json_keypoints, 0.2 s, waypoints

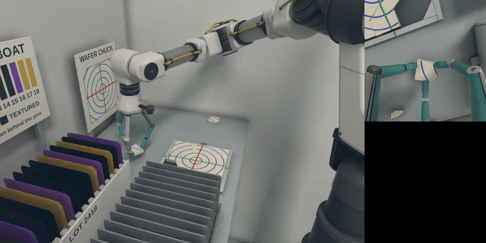R 442 -443 847, 1 -1 -100, 98 19 1, 40, tips 0 -25 199, 25 14 199, -22 13 199. Base. Camera 458 304 1337, -21 -86 -47, -97 23 1
{"arm": {"points": [441.2, -442.4, 966.7, 412.9, -448.8, 846.5, 471.7, -437.7, 847.0], "thumb": [0.0, -25.4, 198.9], "index": [24.6, 14.2, 199.1], "middle": [-21.7, 12.8, 199.1]}, "base": [0.0, 0.0, 0.000]}

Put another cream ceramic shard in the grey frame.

{"arm": {"points": [416.1, -424.6, 967.4, 399.6, -439.8, 847.3, 433.1, -409.4, 847.4], "thumb": [0.0, -12.7, 195.6], "index": [6.5, 4.4, 193.6], "middle": [-4.9, 2.3, 193.7]}, "base": [0.0, 0.2, 0.000]}
